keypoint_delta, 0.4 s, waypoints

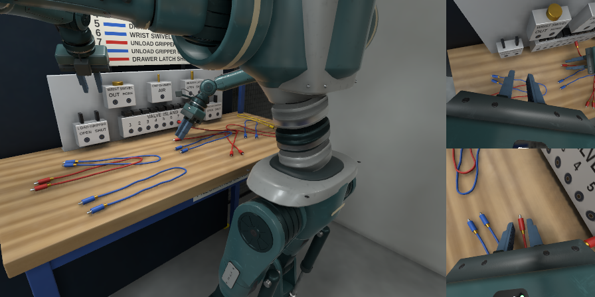R -158 320 919, -50 82 -28, -49 1 87, 26. L -364 116 719, -16 83 53, 96 0 29, 26. Base. Camera 345, 1 38 93, 100 -3 0

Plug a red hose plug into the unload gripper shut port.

R498510499501499500501499500 L500500500 B500500500
